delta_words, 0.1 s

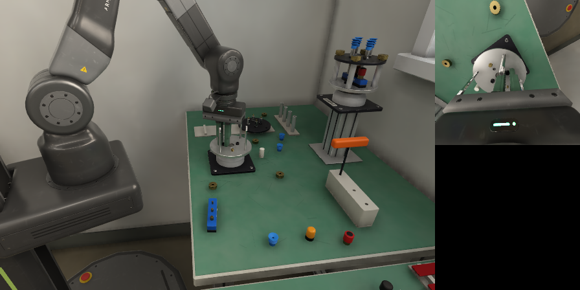R 16 366 641, 0 100 0, -94 0 35, 9. Base. Camera 1259, 0 51 86, 100 1 0

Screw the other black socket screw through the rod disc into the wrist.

R down 1 near 2 ccw 30 open 14 B500500500
